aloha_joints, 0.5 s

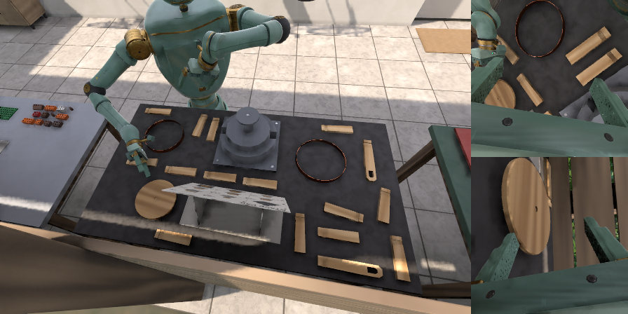R joints 8 64 -23 108 -27 -23 10, 563 -396 82, 97 10 -24, 24 3 97, 83. L joints 115 17 -83 96 -82 87 -125, 404 -69 321, -25 -47 -85, -8 88 -47, 110. Torso joints 268. Base. Camera 1163 -132 943, -51 13 -85, 35 94 -6
[2.000, 0.295, -1.451, 1.672, -1.423, 1.525, -2.179, 1.00, 0.132, 1.123, -0.403, 1.880, -0.476, -0.410, 0.183, 0.75, 0.268, 0.000, 0.000, 0.000]

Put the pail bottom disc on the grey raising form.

[1.999, 0.294, -1.452, 1.670, -1.423, 1.524, -2.180, 1.00, 0.133, 1.075, -0.398, 1.833, -0.528, -0.371, 0.175, 0.75, 0.268, 0.000, 0.000, 0.000]
